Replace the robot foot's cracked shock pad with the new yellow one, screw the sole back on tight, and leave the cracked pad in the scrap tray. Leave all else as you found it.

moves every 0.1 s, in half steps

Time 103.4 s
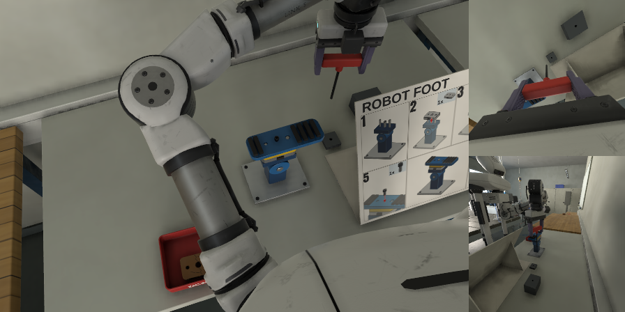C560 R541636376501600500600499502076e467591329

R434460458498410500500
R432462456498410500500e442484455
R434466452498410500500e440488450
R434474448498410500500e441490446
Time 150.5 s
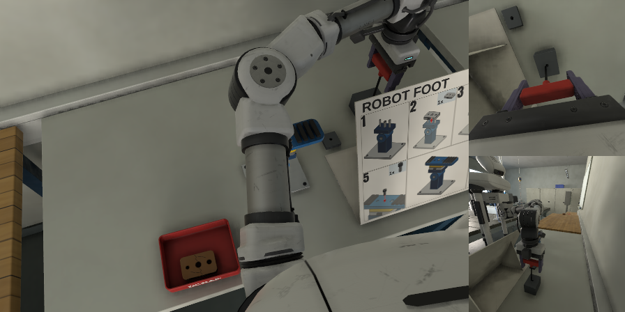C560 R576666396502600501474499597077e502604342

R498564500498500504490
R498562496496500504490
R498554498496500502490
hold
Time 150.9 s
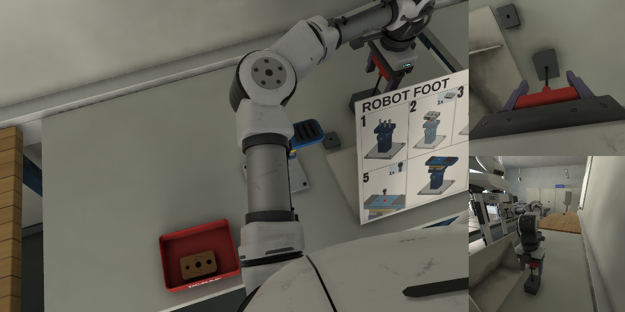C560 R576671396501600502474499597076e502606343

hold
hold
hold
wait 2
R498512502
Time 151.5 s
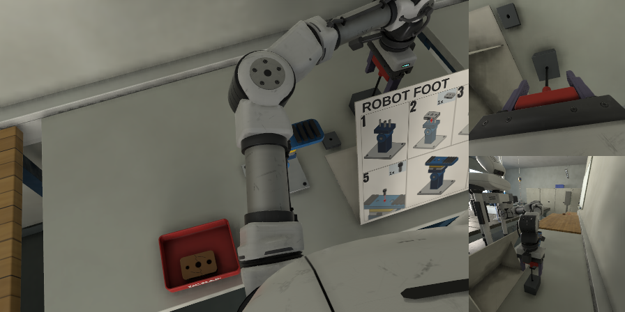C560 R576671396501600502474499597076e502606343

R498496502
R498478502498500502500
R498458500
R500450498e503474494
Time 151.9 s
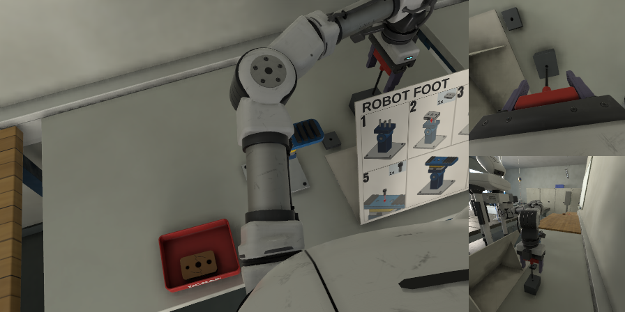C560 R576665396501600500474500597076e502605343

R500454500e505470492
R500460502e507478495
R498468500
R500480500
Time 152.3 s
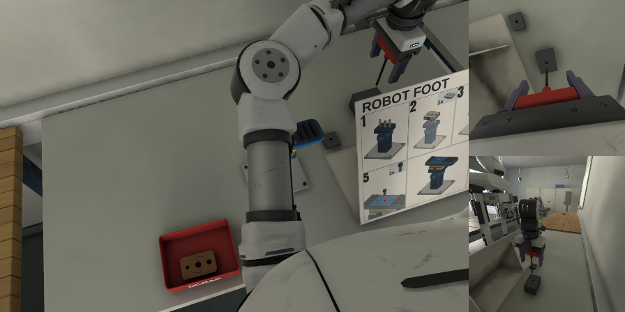C560 R575657396501600500474500597076e503600341

R500494500
hold
hold
R508514501
R516528501
